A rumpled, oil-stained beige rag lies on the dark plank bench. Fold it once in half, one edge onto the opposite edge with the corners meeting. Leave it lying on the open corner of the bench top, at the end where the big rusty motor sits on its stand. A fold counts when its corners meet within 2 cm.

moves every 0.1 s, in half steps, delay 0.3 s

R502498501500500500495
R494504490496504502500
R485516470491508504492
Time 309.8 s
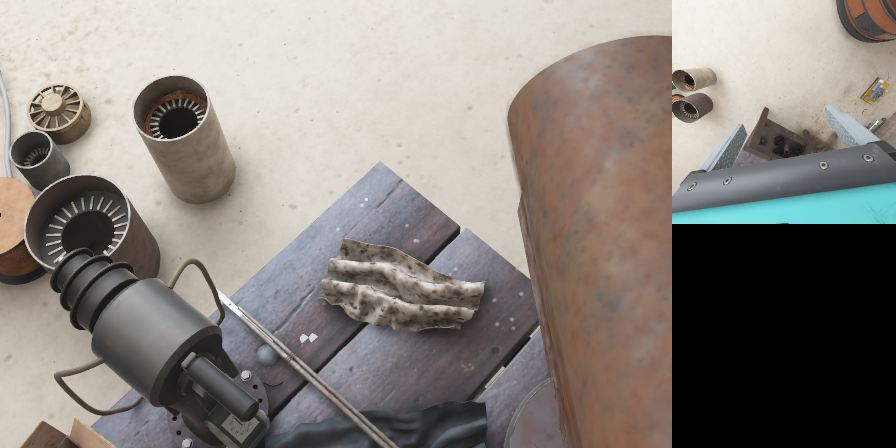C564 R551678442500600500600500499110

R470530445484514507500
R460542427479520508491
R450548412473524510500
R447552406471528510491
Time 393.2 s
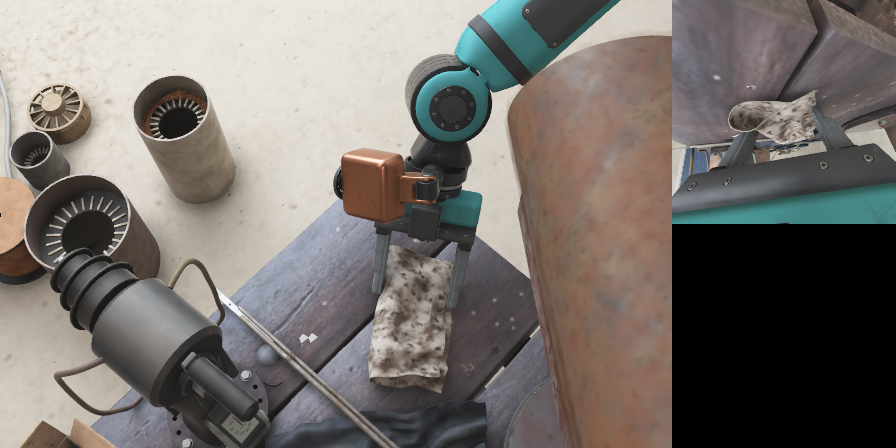C564 R500735338483571432597501477076

R491498504497498486490
R488502505500498493490
R488504505500500500500
R492506502502500508500
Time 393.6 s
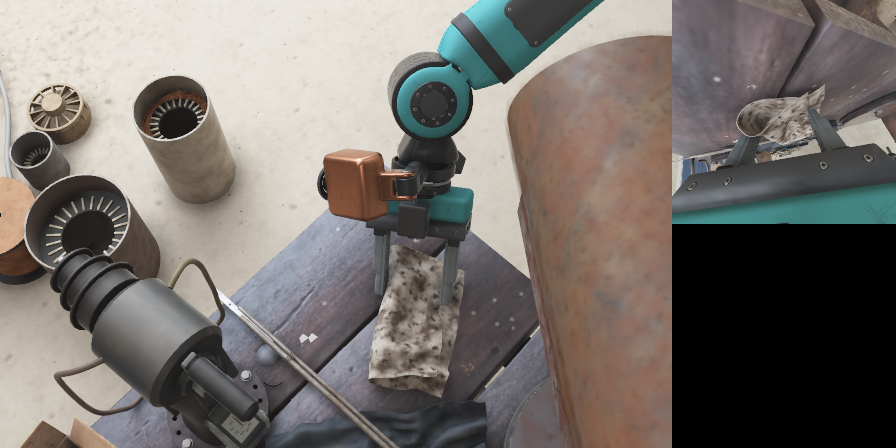C564 R499735339491571430597489477061

R495506501502500515500
R497506501505500519500
R500504500503500518500
hold
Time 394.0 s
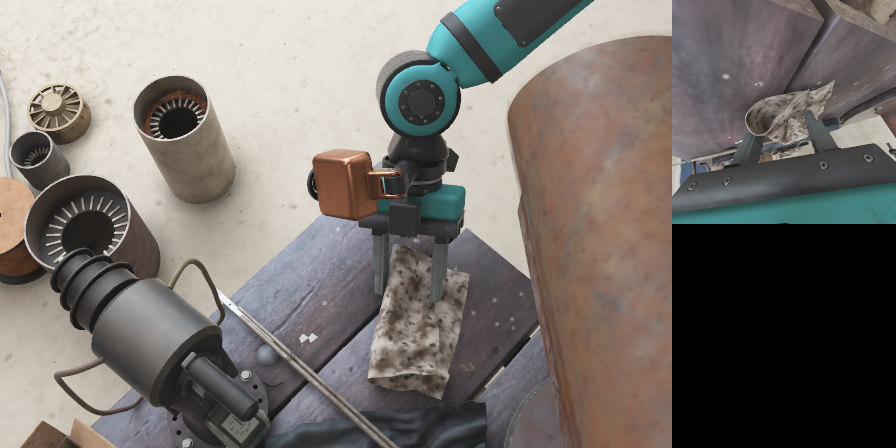C564 R498735339491571430597490477054

R499502502501500505500
hold
hold
hold
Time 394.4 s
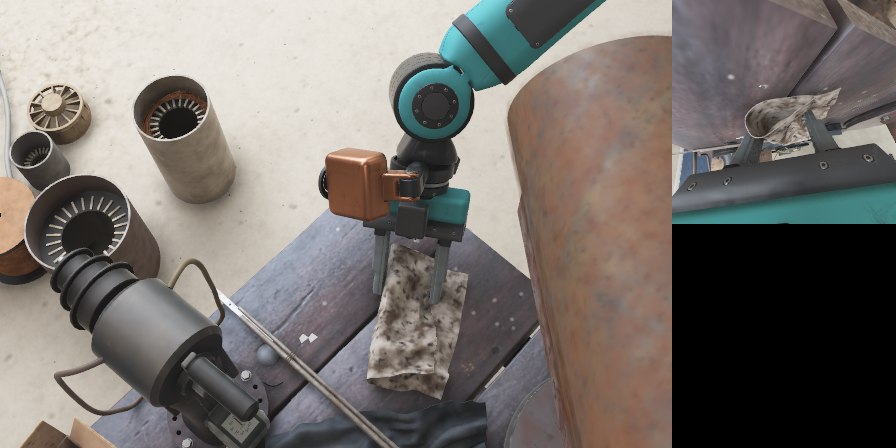C564 R497736339485571431597499477055

R503494502499502495504
R504492500499502490517
R510488499498502485500
R514486497498502485514
R519486495
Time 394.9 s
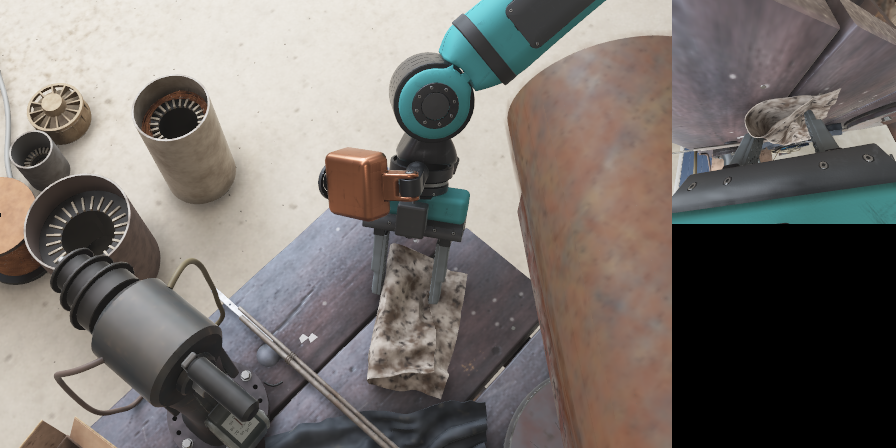C564 R498736339486571431597497477067

R521486496498500499500
hold
hold
hold
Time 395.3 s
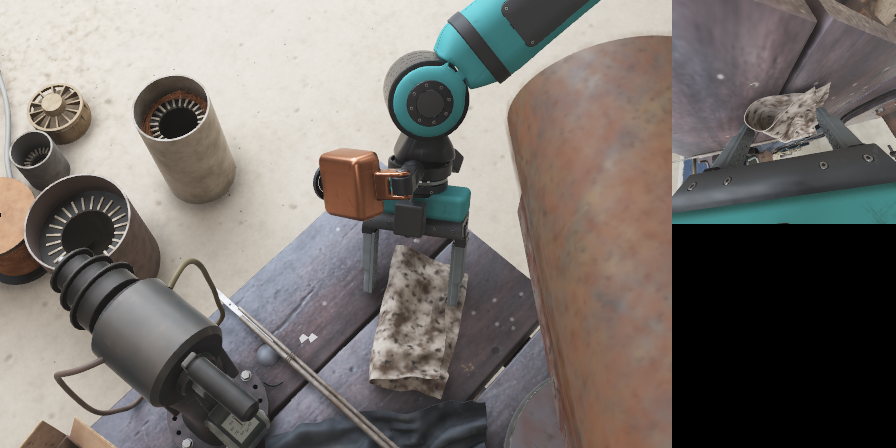C564 R500734338491571430596489476086

hold
hold
R503484499503500511503
R503474499504498521500
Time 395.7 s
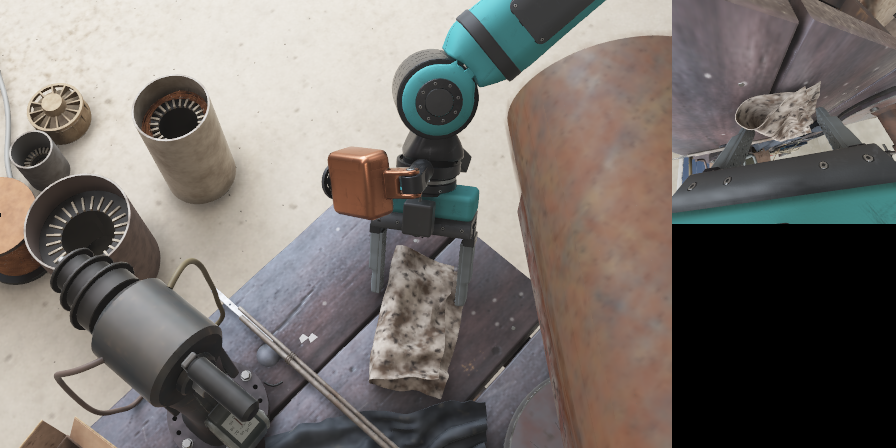C564 R501734338490571430597491476086

R504468498506498529500
R504472500507500532489
R510482499508500533500
R515486498508500530494
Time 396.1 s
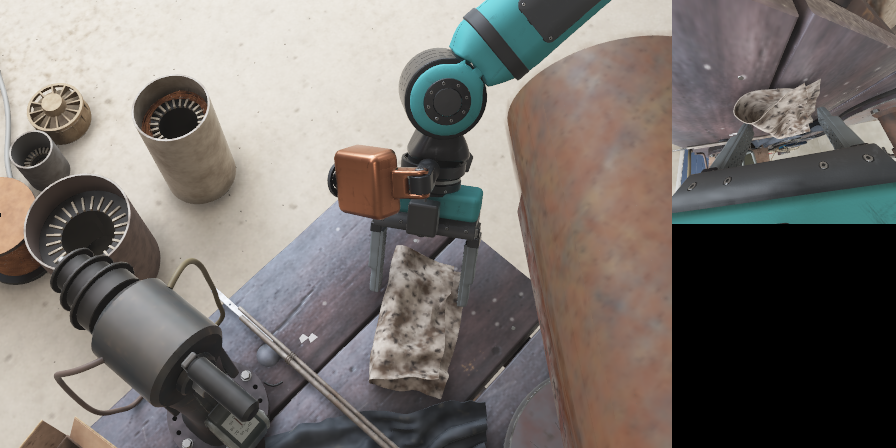C564 R501731338484571431597500477089

R515492498506500525500
R513500498504500516500
R509508501
R504514500
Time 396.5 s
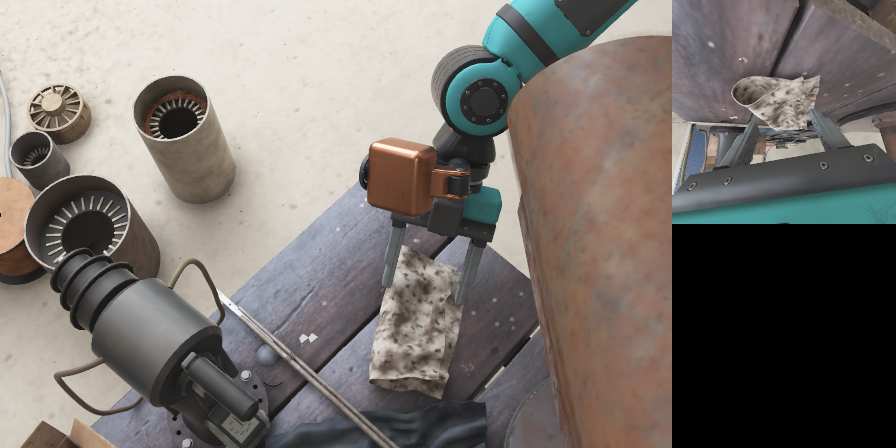C564 R503729337471570434596518478072

R504518500
R502516501
R502510501
hold
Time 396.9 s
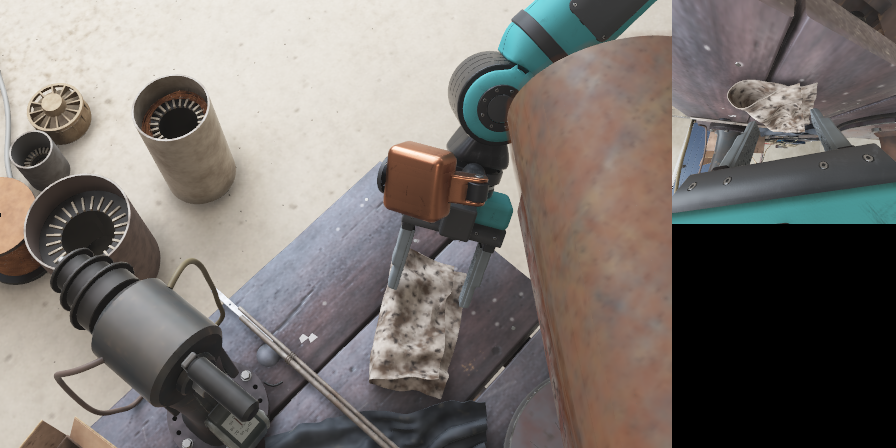C564 R504731337469569435595522478072

R502498501
hold
hold
R502496501501502503500
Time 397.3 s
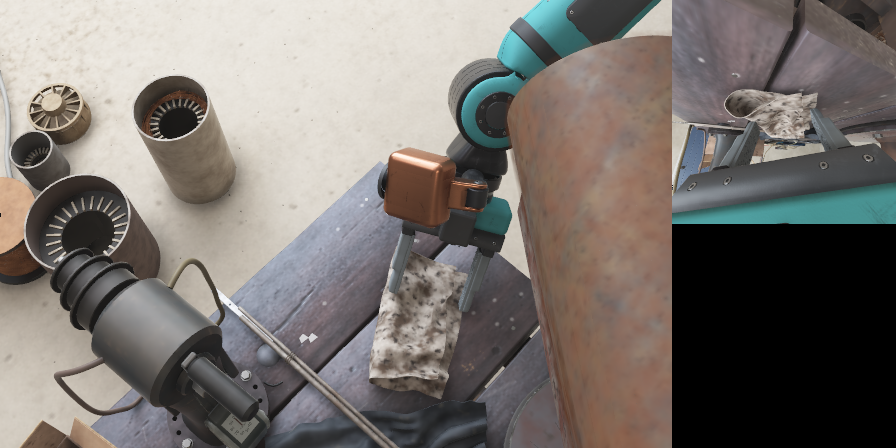C564 R504733337469569435595522478072

hold
R503496502501502503495
R504498500
R507500500499500502496
R507498500
R509498501500500500496
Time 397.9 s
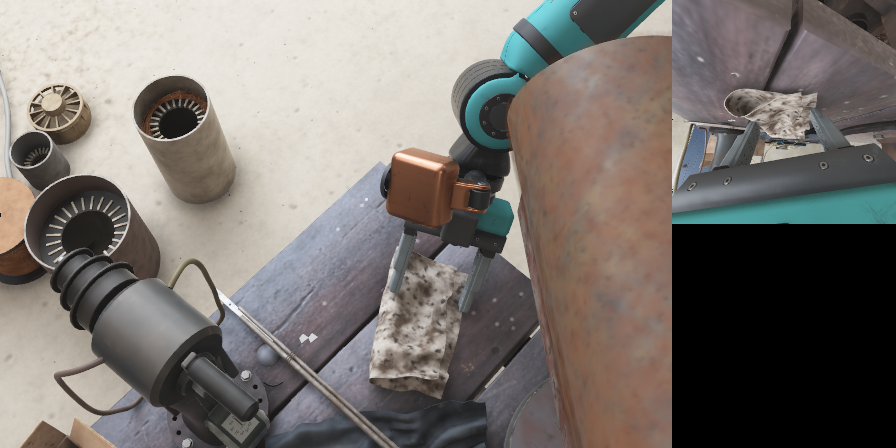C564 R504733337467569435595523477067

R509500501
R507498500500500500497
hold
hold
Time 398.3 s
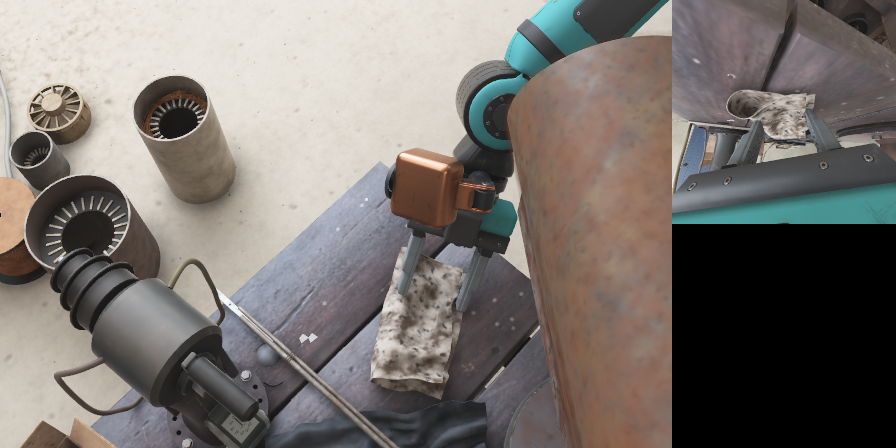C564 R505733337467569435594523477059

hold
R502500501499500497497
R504502500498498492500
R506504501497498486496
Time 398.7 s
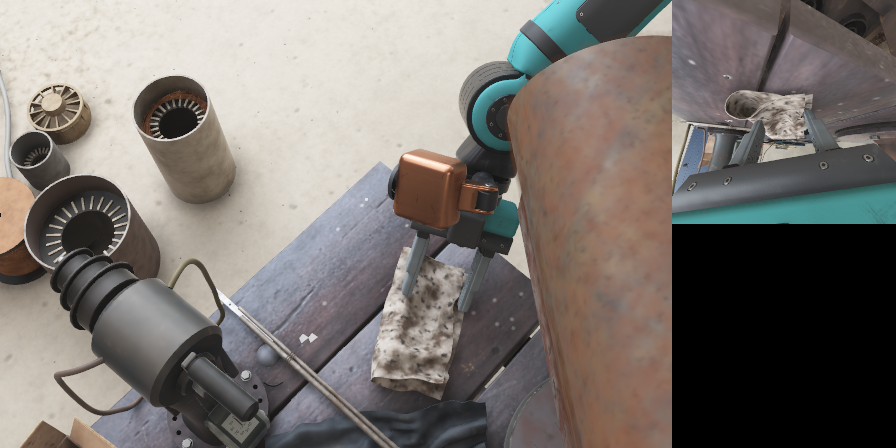C564 R506734337467569435594523477056

R506504501496498484500
R504502500495500481500
R503502499495500481500
R502500501495500481500
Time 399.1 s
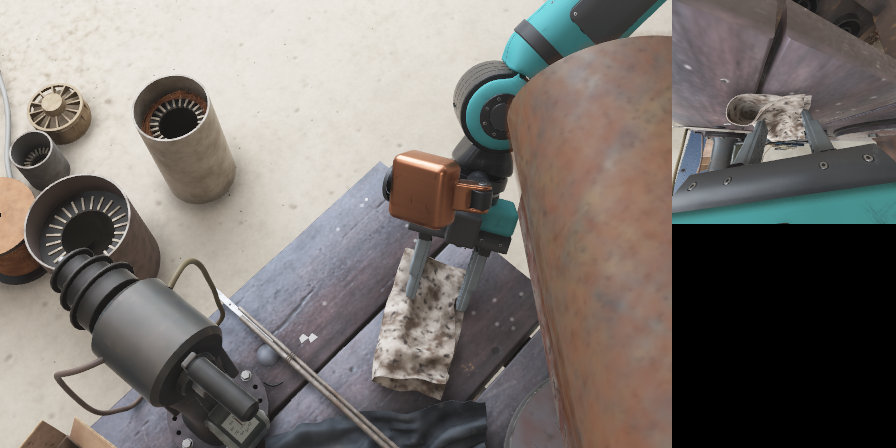C564 R506734337472570434596517477048

R501500503497500482500
R499500502498500485500
hold
hold
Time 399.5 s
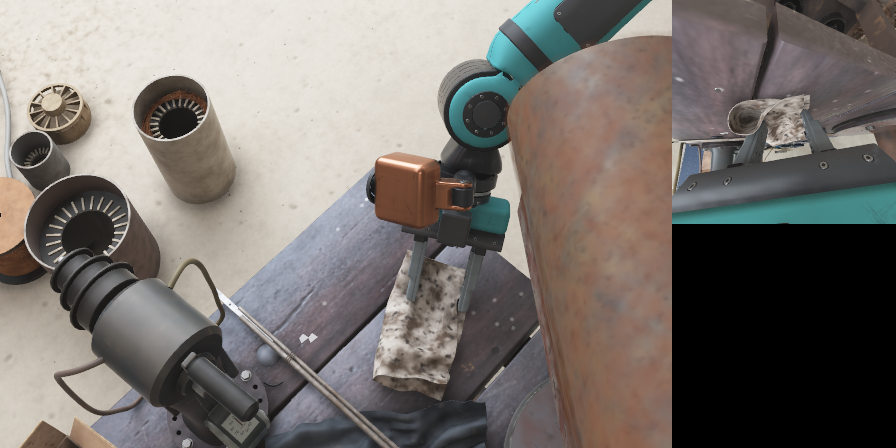C564 R506735336480571432597505477049

hold
R502496501498500499500
R501496503496500491500
R499494502494500483500
R499494502493500473500
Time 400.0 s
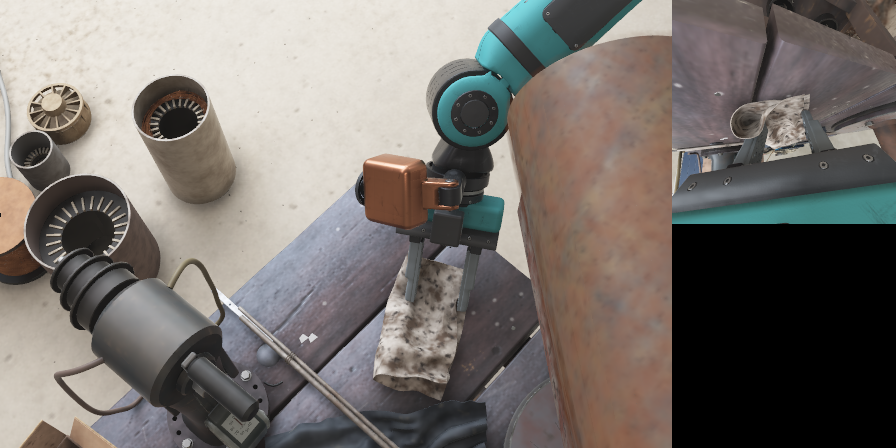C564 R506735336483571432597501477049

R499494502492500467500
R499496502491500464500
R499498502492500467492
R497502501494498475500
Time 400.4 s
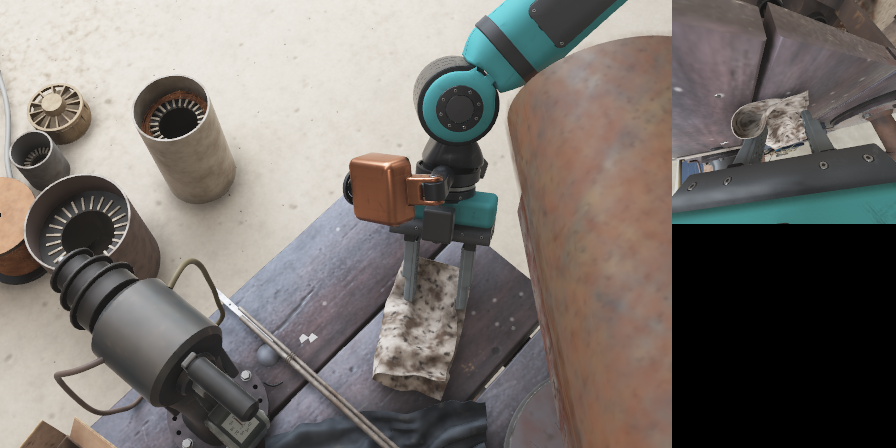C564 R506734337492570429596487477048

R495506501498498485493
R493508503
R493508503502500501500
R496510502503500514500
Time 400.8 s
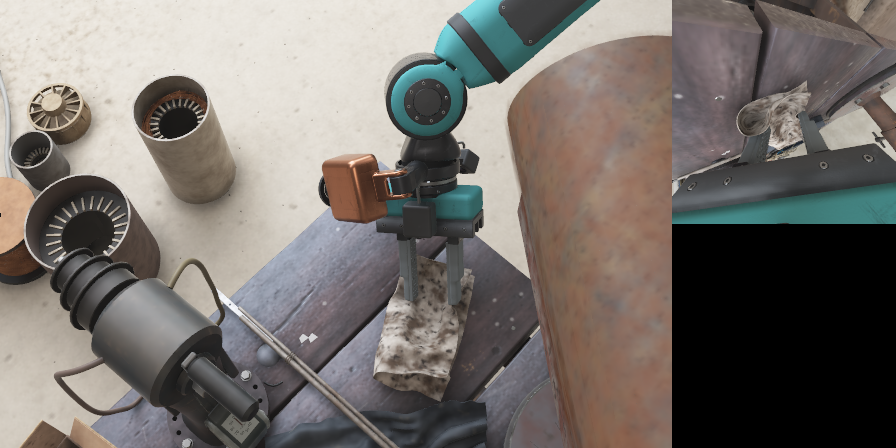C564 R505734337502567426594473478033

R499510502507500527500
R503508499509500536500
R503506499510502538500
R502504501508502533500
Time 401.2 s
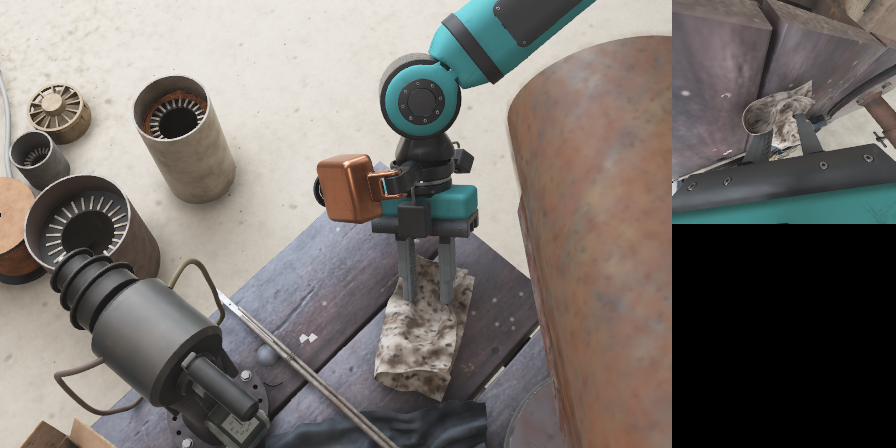C564 R504734337499568427595478478033

R502500501508502526500
hold
hold
R502498501
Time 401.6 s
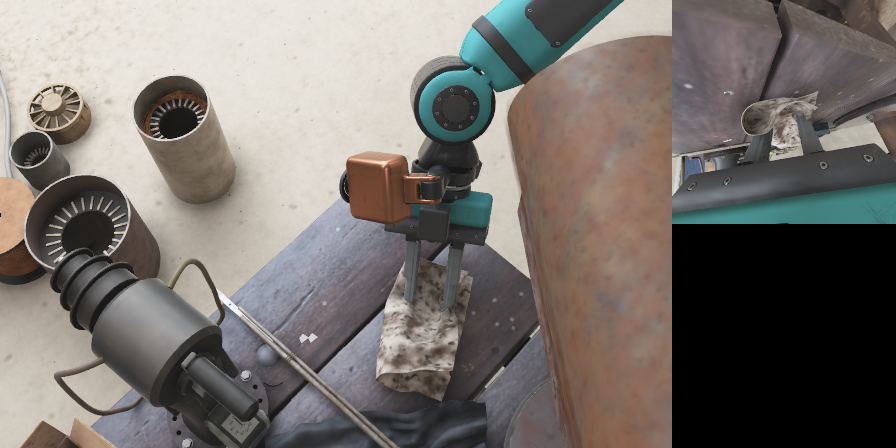C564 R504735337484570430597498477033

hold
hold
hold
hold
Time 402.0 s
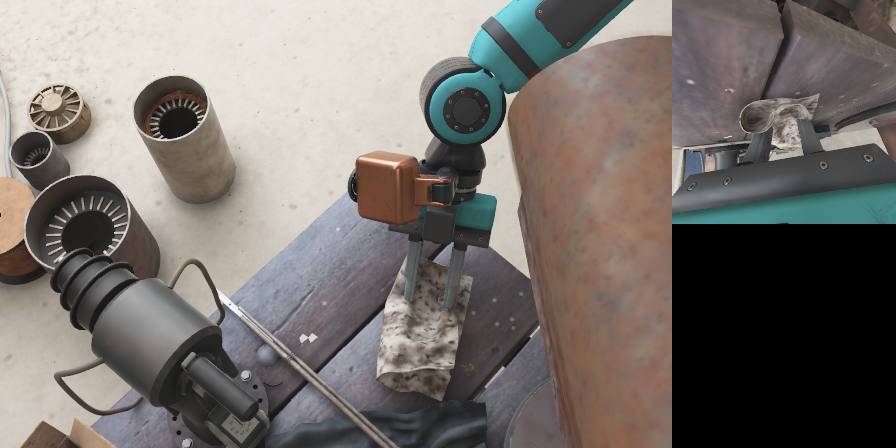C564 R504735337483570431597501477033

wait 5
R504498500499500497504
R506498501499500490500
R510498499498500487517
R513498498499498490500
R518498497500498493514
R521498496
